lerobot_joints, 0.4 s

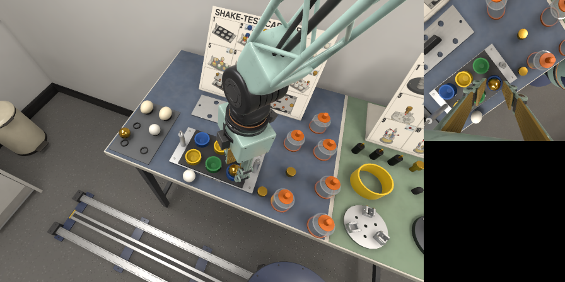R joints 37 23 133 0 24 97, 448 -317 64, 0 0 -100, -71 70 0, 52. Torso joints 59. Base. Camera 404 -31 680, 20 -47 -86, -92 -39 0
{"j1.pos": 37.3, "j2.pos": 22.7, "j3.pos": 133.3, "j4.pos": 0.4, "j5.pos": 23.9, "j6.pos": 97.0, "grip.pos": 29, "t1.pos": 59.0, "forward.pos": 0.0, "left.pos": 0.0, "turn_left.pos": 0.0}

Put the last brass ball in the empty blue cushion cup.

{"j1.pos": 33.8, "j2.pos": 21.3, "j3.pos": 129.1, "j4.pos": 0.3, "j5.pos": 29.6, "j6.pos": 100.6, "grip.pos": 33, "t1.pos": 59.0, "forward.pos": 0.0, "left.pos": 0.0, "turn_left.pos": 0.0}
